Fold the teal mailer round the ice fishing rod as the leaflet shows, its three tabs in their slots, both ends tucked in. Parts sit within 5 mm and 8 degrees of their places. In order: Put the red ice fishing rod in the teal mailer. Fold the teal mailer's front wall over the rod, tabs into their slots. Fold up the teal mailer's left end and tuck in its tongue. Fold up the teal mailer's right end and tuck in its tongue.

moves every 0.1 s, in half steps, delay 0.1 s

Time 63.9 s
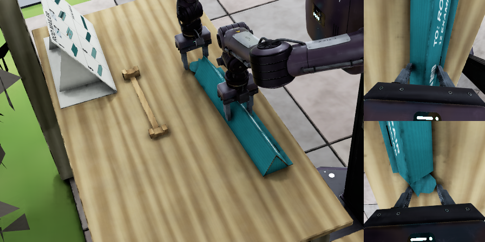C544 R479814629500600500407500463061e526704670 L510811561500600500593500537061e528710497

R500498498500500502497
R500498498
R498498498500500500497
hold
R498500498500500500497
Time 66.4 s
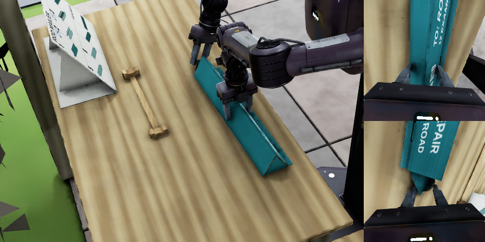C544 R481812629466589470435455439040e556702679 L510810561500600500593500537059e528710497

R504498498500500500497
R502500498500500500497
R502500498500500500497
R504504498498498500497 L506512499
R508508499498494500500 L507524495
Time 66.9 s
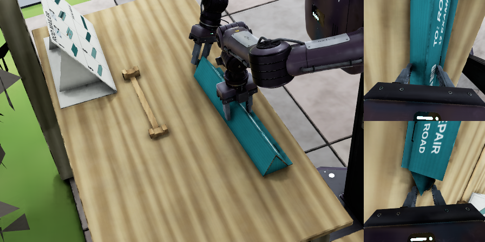C544 R481812629466589470435455439034e556702679 L510810561500600500593500538059e528710497

R510508499498492498497 L509528495
R508508499498496498500
hold
R504504498500500500497
hold
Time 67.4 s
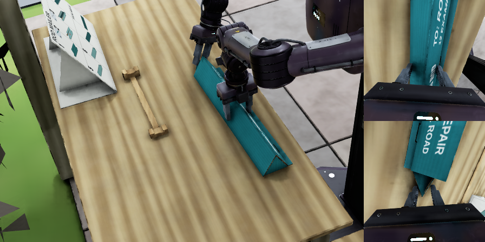C544 R482813629467589468437454437031e555702679 L510810561500600501593500538059e528710496

R502502498500500498497
hold
hold
R503496494500496500500
R505488490500494500500
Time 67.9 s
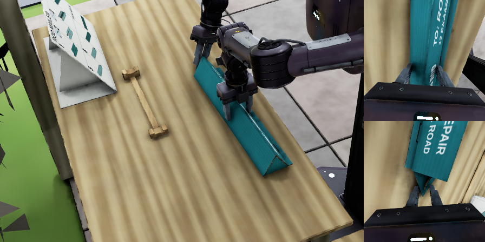C544 R482813629468589468437455437026e555702679 L510810561500600501593500538059e528710496

R505486489500494500500
R503486488498496500504
R500486486500502500500
R498488486502508498500
R496488485505514492500
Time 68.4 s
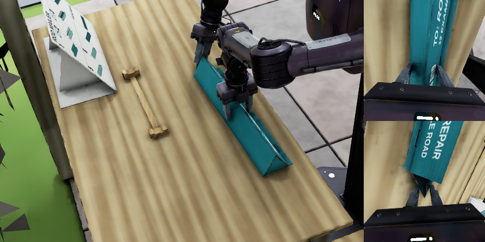C544 R483810627469590469438456435026e556702679 L510810561500600501593500538059e528710496

R495492487509518487496
R495494487514524483500
R495498487514526481500
R497502488512528481506
R501504488512530481506
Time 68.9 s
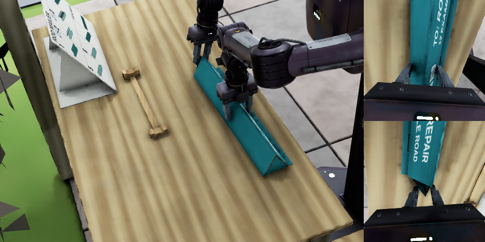C544 R483808626478596485421474445030e548703678 L510810561500600501593500538059e528710496

R505508487510528479506
R511512487511526475500
R515512488503518472500
R517506490491510471506
R515496494488504479500
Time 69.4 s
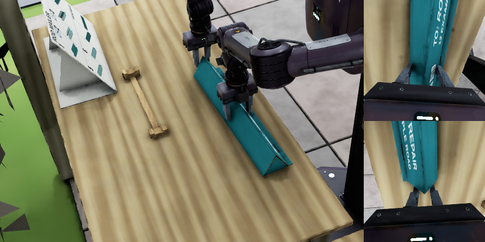C544 R485809623497600494408495462026e533704673 L510810561499600501593500538059e528710496

R511490495
R507490489
R506494481498500500497
R506496479
R504496478496500500497
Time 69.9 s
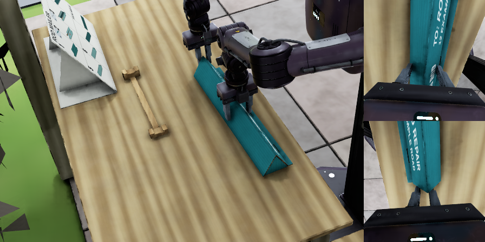C544 R487808623504600492407500463020e532704673 L510810561500600501593500538059e528710496

hold
R502496480496500500497 L506528497500502500500
hold
R500496480494500499497
hold
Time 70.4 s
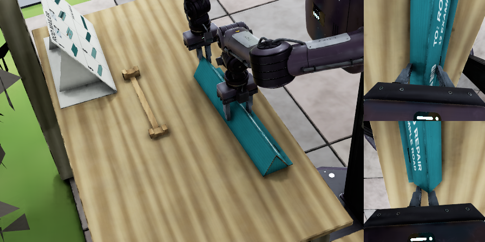C544 R488809623504600493407501463012e531704673 L510810561500600500593500538059e528710496

R498496480494500501497
hold
R494494483494502501497 L508526499500502500514
R484488496 L510520499500504500510
R472474515496500502531 L514510502
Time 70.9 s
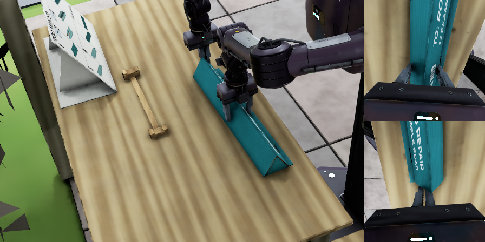C544 R487808623505600492407501463004e531704673 L510810561500600500592500538059e528710496

R480440532502500502500 L514492502
R494408532506502503540 L512474499
R503398528506502503540 L506454501
R503410527504500502533 L506446499
R502448514 L507432491e497448488
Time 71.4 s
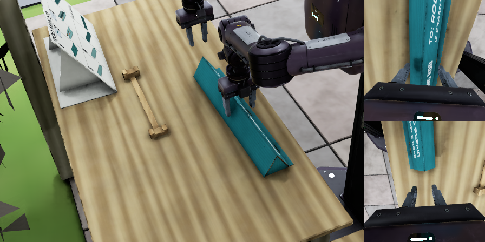C544 R483788630502600494407500463044e539703675 L511804561499600500593500537069e528708495

R500484504502500500500 L512418483e502422484
L517416478e508410483
L517422478e512418481
L514452485e509452489
Le502486498
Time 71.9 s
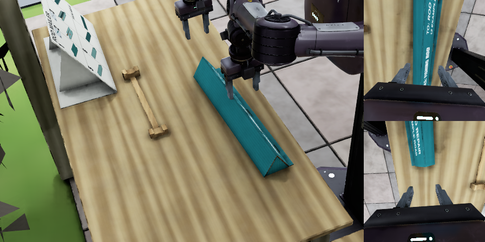C544 R483784631502600495407500463055e541703676 L514783556499600500593501536069e530688490

hold
hold
hold
R504498498
L506500497
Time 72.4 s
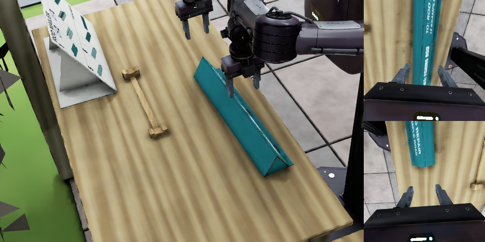C544 R483784632502600495407500463055e541703676 L514783556500600500593500536069e530686489

hold
hold
hold
hold
hold
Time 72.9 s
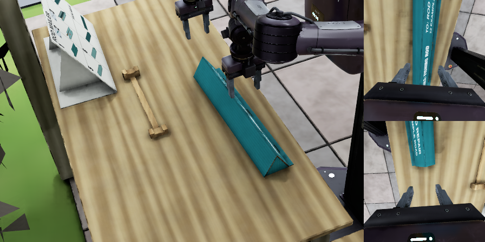C544 R483784632502600495407500463055e541703676 L515783556500600500593500536069e530686489

hold
hold
hold
hold
hold
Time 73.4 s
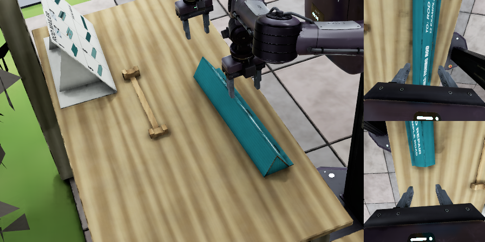C544 R483784632502600495407500463055e541703676 L515783556500600500593500536069e530686489

done
